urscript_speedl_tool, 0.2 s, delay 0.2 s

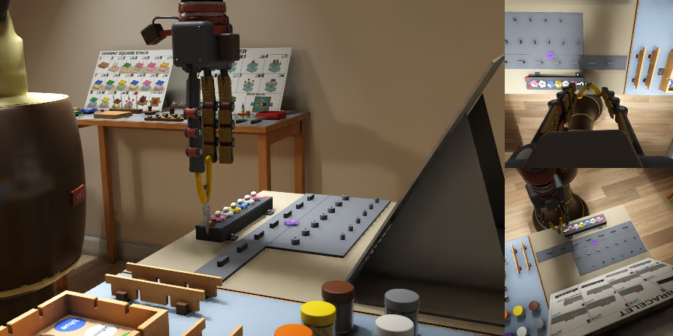R -66 150 819, 0 100 0, -37 0 -93, 55. Camera 287, 0 21 98, 100 2 0

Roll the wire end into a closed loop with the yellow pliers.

speedl(in_tool([0.002, -0.014, 0.003, -0.01, -0.01, -1.33]), a=5)
rq_move(150)
